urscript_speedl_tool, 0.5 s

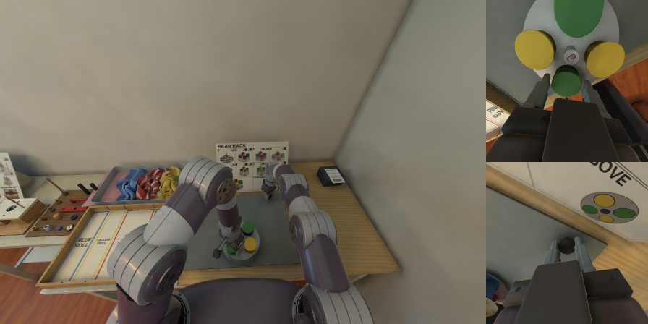R 150 828 586, 0 100 0, 76 -1 65, 31. L -44 763 282, 0 100 0, 74 0 -67, 64. Base. Camera 864, 0 69 72, 100 0 0

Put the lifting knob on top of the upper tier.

speedl(in_tool([-0.019, -0.058, -0.069, 0.02, 0.00, -0.45]), a=5) # right
rq_move(196) # right
speedl(in_tool([-0.025, -0.058, -0.072, 0.00, 0.00, 0.00]), a=5) # left
rq_move(82) # left
set_base([0.000, 0.000, 0.000])
